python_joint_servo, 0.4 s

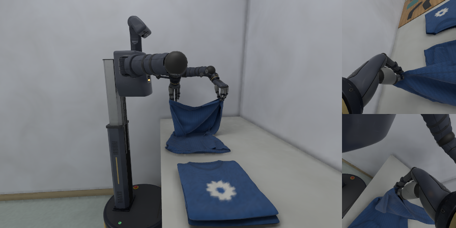R joints 91 42 -99 139 85 -42 -2, 273 -5 262, -1 9 -100, -16 98 9, 0, tips 16 40 124, 22 49 125, 7 48 126, -13 47 122, -27 49 109. L joints 82 35 -84 92 80 -50 4, 598 47 263, 6 -7 -100, -60 79 -9, 0, tips 15 -38 126, 21 -53 126, 7 -53 128, -13 -47 122, -28 -49 110. Torso joints 799. Base. Camera 377 -1179 447, -9 97 -23, 100 9 -2
right.servo_j([1.584, 0.730, -1.720, 2.434, 1.492, -0.736, -0.034])
right.gripper.move(0.000)
right.move_thumb(0.016, 0.040, 0.124)
right.move_index(0.022, 0.049, 0.125)
right.move_middle(0.007, 0.048, 0.126)
right.move_ring(-0.013, 0.047, 0.122)
right.move_little(-0.027, 0.049, 0.109)
left.servo_j([1.427, 0.618, -1.461, 1.609, 1.398, -0.869, 0.078])
left.gripper.move(0.000)
left.move_thumb(0.015, -0.038, 0.126)
left.move_index(0.021, -0.053, 0.126)
left.move_middle(0.007, -0.053, 0.128)
left.move_ring(-0.013, -0.047, 0.122)
left.move_little(-0.028, -0.049, 0.110)
torso.move(0.799)
base.move(0.000, 0.000, 0.000)

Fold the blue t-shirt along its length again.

right.servo_j([1.589, 0.733, -1.737, 2.436, 1.478, -0.724, -0.026])
right.move_thumb(0.020, 0.077, 0.104)
right.move_index(0.018, 0.027, 0.114)
right.move_middle(0.005, 0.037, 0.119)
right.move_ring(-0.013, 0.048, 0.122)
left.servo_j([1.423, 0.614, -1.464, 1.608, 1.391, -0.864, 0.083])
left.move_thumb(0.020, -0.081, 0.103)
left.move_index(0.019, -0.031, 0.115)
left.move_middle(0.005, -0.037, 0.119)
left.move_ring(-0.012, -0.047, 0.121)
torso.move(0.802)
